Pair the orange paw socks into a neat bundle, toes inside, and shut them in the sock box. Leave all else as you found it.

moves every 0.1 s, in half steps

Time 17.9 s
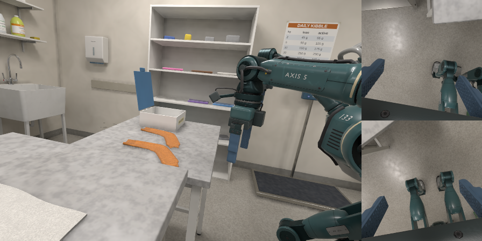C514 R588530457500600500554500584110e651487497 L543550368501600499554500584110e588502309

hold
R500496500 L500496500
R500486500e500486500 L500486500e500486500
R500470500e500470500 L500470500e500470500
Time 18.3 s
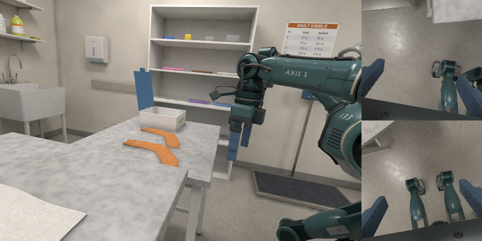C514 R588527457500600500554500584110e651486497 L543547368501600499554500584110e588501309

R500458500e500458500 L500458500e500458500
R500450500e500454498 L500448500e502454502
R500448500e500454498 L500448500e502454502
R500454500e500458500 L500454500e500456500
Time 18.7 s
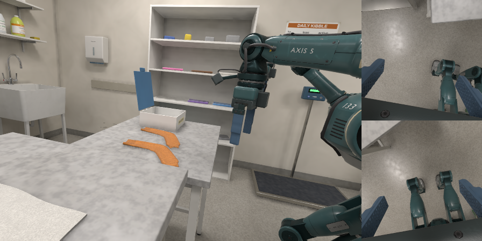C514 R588518457500600500554500584110e651476496 L543538368501600499554500584110e588492309

R500456500e500458500 L500458500e500456500
R500458500e500458500 L500458500e500458500
R500458500e500458500 L500460500e500458500
R500460500e500458500 L500460500e500458500
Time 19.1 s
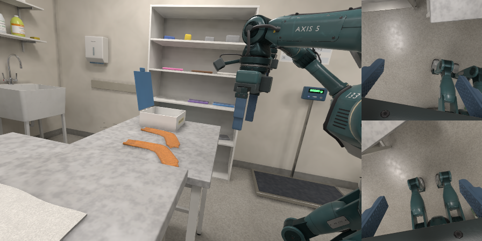C514 R588508457500600500554500584110e651467496 L543528368501600499554500584110e588483310

R500460500e500458500 L500458500e500458500
R500460500e500458500 L500458500e500460500
R500460500e500458500 L500460500e500460500
R500466500e500460502 L500468500e498462498
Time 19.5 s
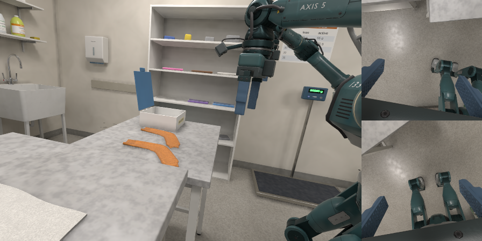C514 R588499457500600500554500584110e651458496 L543519368501600499554500584110e588474310

R500478500e500470504 L500480500e498472498
hold
hold
hold
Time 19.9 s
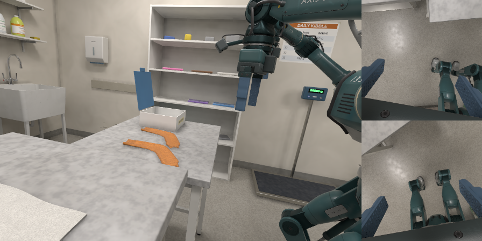C514 R588498457500600500554500584110e651455497 L543518368501600499554500584110e588470309

hold
hold
B503500504
B509499514
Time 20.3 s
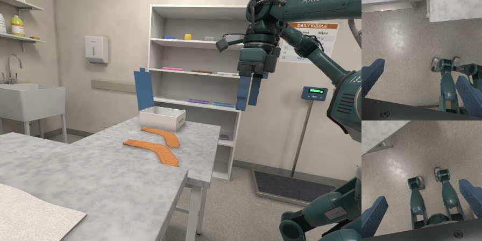C514 R587497456500600500554500584110e650455497 L543518367501600499553500585110e588470309

B517499526
B525499537
B532499547
B538498557
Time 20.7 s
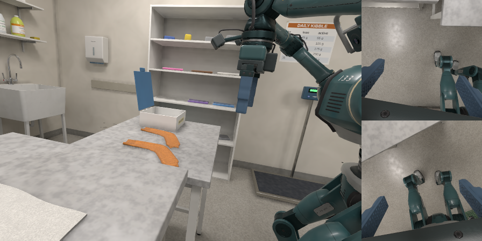C514 R572498452500600500543500590110e633455499 L538518358501600500543500590110e590470306

B544498565
B548499571
B551500576
B553500579
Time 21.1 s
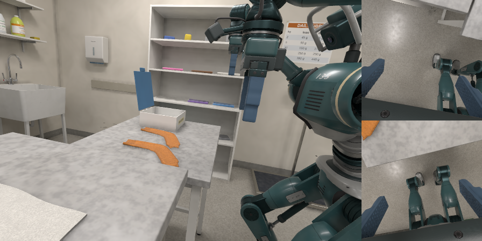C514 R546498439500600500523500597110e597455499 L533518341501600500523500597110e595470301

B553499580
B553499579
B551499577
B548499572
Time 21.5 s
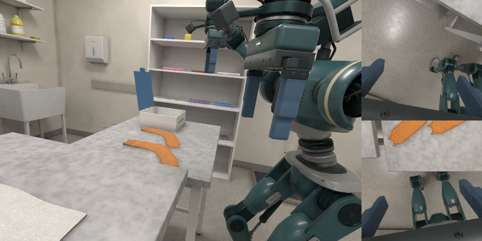C514 R522498420501600500500500600110e558455489 L532518321501600500500500600110e602470296

B544499567
B540499559
B534499550
B526499540
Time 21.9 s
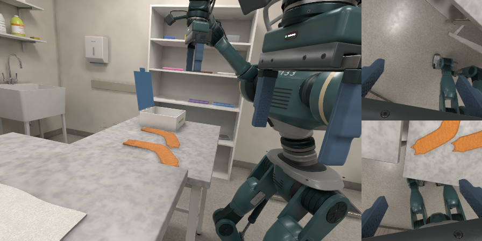C514 R508498402501600500484500599110e530455476 L534518307501600500483500599110e607470294

B519499529
B511499517
hold
hold
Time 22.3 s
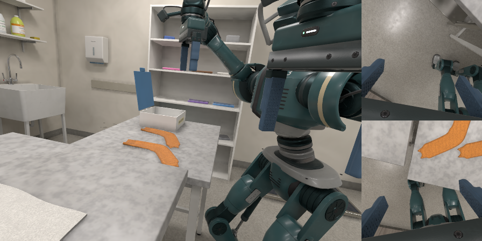C514 R505498398501600500479500598110e521455471 L535518303501600500479500598110e609470293

hold
hold
hold
hold
L502500498
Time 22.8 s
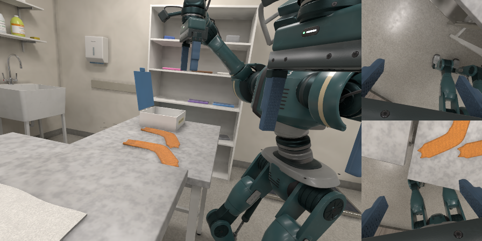C514 R505498398500600500479500598110e522455471 L535518303501600500479500598110e609470294

L505502494502496500500
L509506491502494500500
L513508489502490502500e517514496
L517512488504488502500e523516494
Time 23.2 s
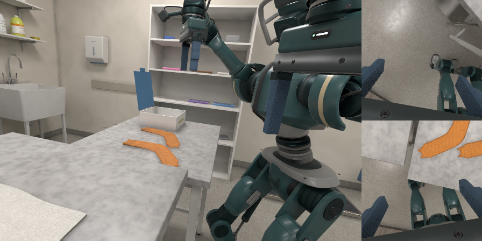C514 R505498398500600500479500598110e522455471 L537518302501600501476499597110e611472293

L522516486506486501500e525524492
L524520484508486501500e525532490
L522526486510484501500e527536491
L521530492510484501500e523544488
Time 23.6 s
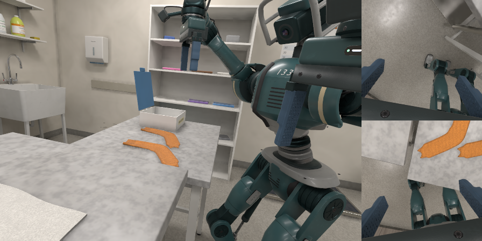C514 R505498398501600500479500598110e522455471 L542523299499600507465493593110e617479291

L518536498510484501500e519552488
L514538505512486501500e515554489
L507542513514488499500e505554490
L500542522514490499500e497560490
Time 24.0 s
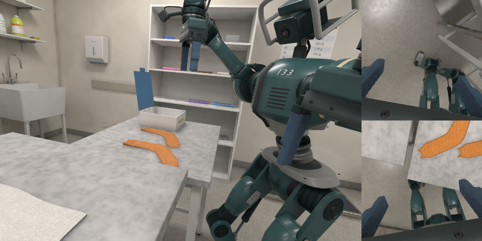C514 R505498398501600500479500598110e522455471 L544531300497599516455485588110e620490288

L493544531514494499500e491564489
L486540541514498499500e477562492
Re500500500 L479536550512500497500e469560493
L474532558508504497500
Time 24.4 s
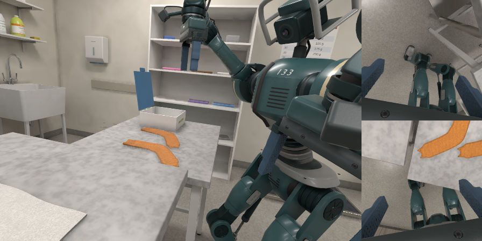C514 R505498398500600500479500598110e522455471 L542539308497597525452476585110e616503287

L467526565506508499500e446552497
L465522569504510498500e444536498
L465512569502510500500e439526502
L467506569498512500500e435518504
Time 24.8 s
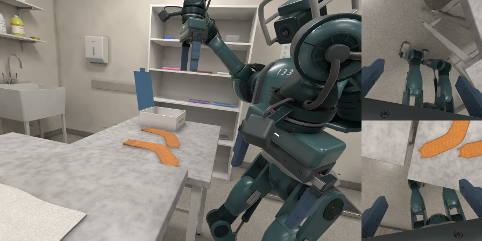C514 R505498398500600500479500598110e522455471 L535544322500596528458475587110e604512286

L469502565494514499500e431512507
L472496561492514501500e433502509
L476494558490514501500e435492511
L479492552488512503500e443484510
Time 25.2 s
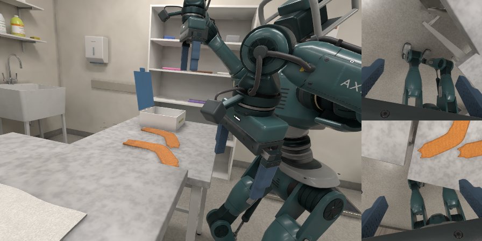C514 R505497398500600500479500598110e522454471 L529543335503598522467480592110e590513288

L481490546486512503500e447480511
L486490539486510503500e450478513
L489490533486510503500e459478512
L489492527488508503500e463480512
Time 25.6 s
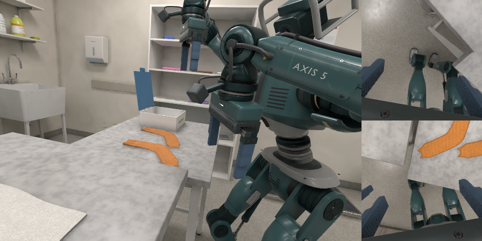C514 R505497398500600500479500598110e522454471 L526541344502599511475490596110e579509291

L492492521488506503500e471478509
L494494516490504503500e477482510
L497492512492504503500e483482506
L497498506
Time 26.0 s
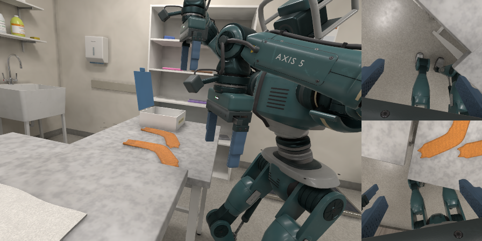C514 R505497398500600500479500598110e522455471 L524540347501600504479497598110e574504293

L498500502
hold
hold
R495508510500506500497 L497502514500500500497
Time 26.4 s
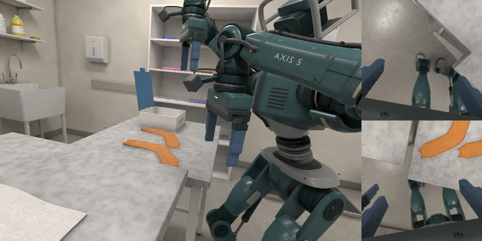C514 R505498398500600500480500598109e522455471 L524540348500600503479498598110e573504293

R490518523500516500491 L493506531500500500487
R479534546500530498500 L486510557
R471548563500542498490 L480514580500502500486
R464560579502552498500e493514570 L473518604502502500500
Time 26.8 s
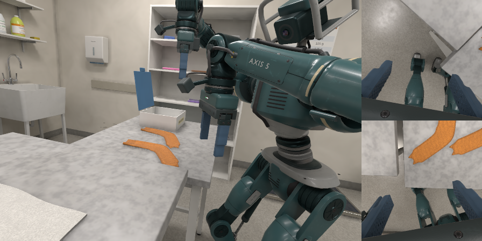C514 R500506408501600500504500600091e520457479 L521542361500600502480498598085e564505298

R459568588502560498489e499514574 L470522616502500500483
R459570592502564498500 L470524622502500500500
R458570594502564498489 L470522622504500500483
R459570592502562498500 L470522622
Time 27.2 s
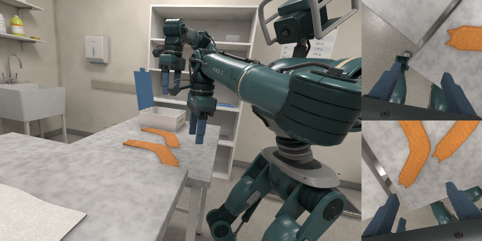C514 R492519426503600501544498590072e520461495 L515546384500600504480496598062e545507315

R459572592500562498490e505528565 L470522622502500502485
R458572594502564498500e508528559 L470524622502500502500
R458570594502564498490e509530553 L470524620504500502491
R457570592502564498500e507540553 L470528614
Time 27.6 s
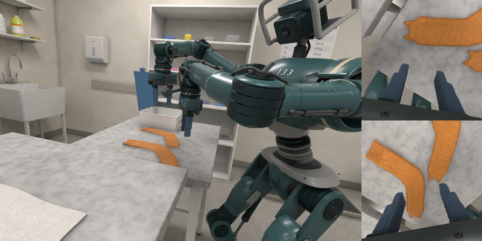C514 R481536448505600500583496556053e521468508 L508552412499600505480495598041e533509336

R457570592502562498491e503552553 L471532606
R457570592502562498500e503564553 L474540600502502500500
R459568592502560498496e507558547 L477544592
R459562590502556498500e508546537 L480540580
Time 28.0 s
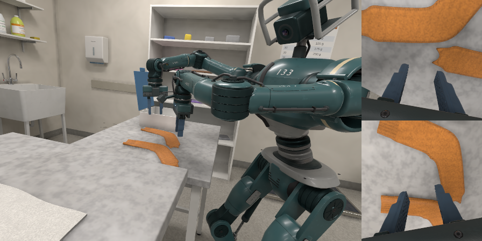C514 R472551467507600499599494513041e522480519 L503561433500600505481495598041e528511357

R459556588502552500500e507546531 L481534566502500502500
R459550586502548500500e506542525 L485526547
R461546583502544498500 L491518529
R466538573502538500500 L495506514
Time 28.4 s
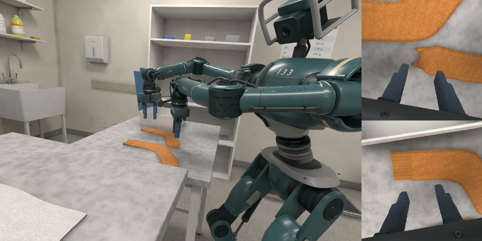C514 R464560483507600498598493482041e523488524 L500565442499600506481494598041e529513369

R471532563502532500500
R479522546502524500500
R487514529502514500500
R493508513500506500500
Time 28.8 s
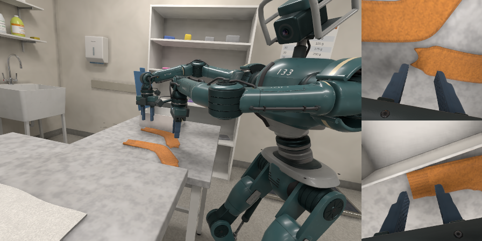C514 R460565494507600497593493465041e523491525 L500565442499600506481494598041e529514369

R498502504500502500500 L500500500
hold
hold
R500500500
hold
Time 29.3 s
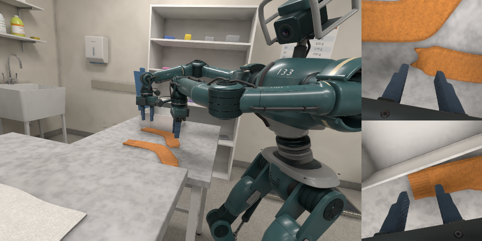C514 R459565494507600497593493464041e523492525 L500565442499600506481494598041e529514369

R496508496 L500510500
R491522487 L498524498502500500500
R488538483 L496542498
R486550480 L496556498
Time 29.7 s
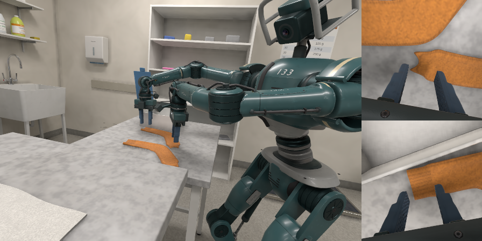C514 R458570492507600497593493464041e521493523 L500570442499600507481493598041e529516369

R489552485 L498554500500498500500
R495542493 L500544502
R500528498 L500528500
R502514500 L500516500
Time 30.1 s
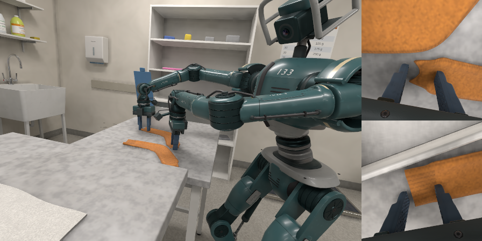C514 R457578490506600497593493464041e518497520 L499579442498600507480493598041e530521369

R502510500
L500508500
hold
R502508500500500498500
hold
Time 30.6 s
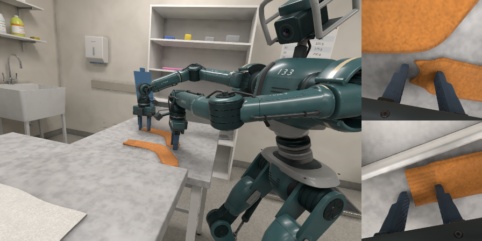C514 R457578490506600498593494464041e518497520 L499579442498600507480493598041e530521370

hold
R506508499499500494489 L499508506504502500488
R511508495497500492477 L499506510508502501477
R517510494495500487500 L496506516512502501500
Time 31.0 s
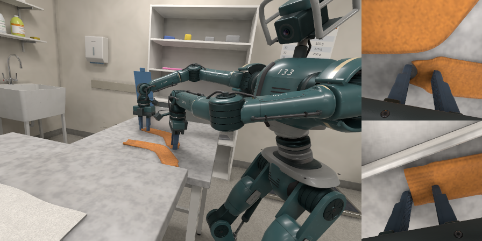C514 R457578490507600497593492464032e518497520 L499579442498600508480492598031e530521369

R519508494493500485490 L496506522514500501469
R521508494494500483490 L496506522516500504500
R519508496494498481491 L496506520518500504500
R514510497495498485490 L497504512512500501500
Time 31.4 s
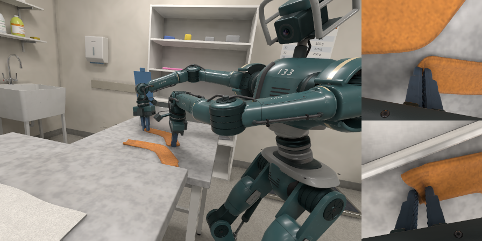C514 R459578489516598493592483464013e517499518 L499579445496598517481482597002e530523367

R510508497497500492493
R506498499498500496495 L500494504504500500500
R506486497500498498494 L500480502506498501500
R503460490500494500495 L500458496510494503500
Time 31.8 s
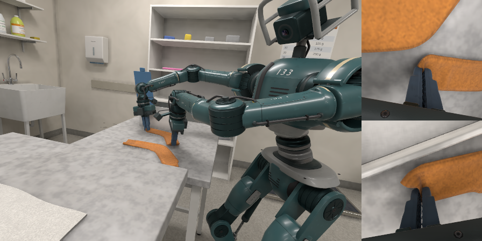C514 R461576488519598493592480465004e517499518 L499576446496598522480478595002e530523365

R502438482500492500500 L503438488512492503500
R501428468500490498500 L507426475512490503500
R501428454500488498500 L510428463512490503500e498472439
R502438436500488498500 L515438447512490503500
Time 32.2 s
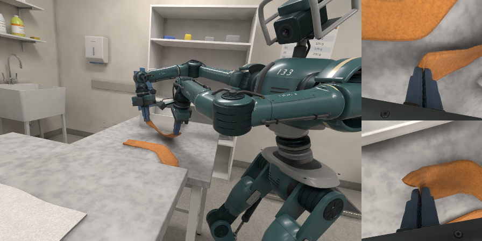C514 R461563482520598494594479472003e517493517 L500563441492595529475470592002e530519355

R504454422500490498500 L519454436514490503500
R503474408500492500500e479480454 L522474426512490503500
R502490404498492500500e475484445 L522492422512492503500
R503500408498492500500e475494445 L522502426510492503500
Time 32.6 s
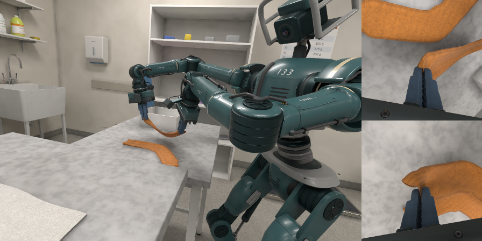C514 R462556463521598495595479478003e512488507 L504556426486592537470461587002e535520336

R502506418500492500500 L519508432508492501500
R502506438500494500500 L515508449506494501500
R502504460 L509506467
R500502482498498500500 L506502484502498500500
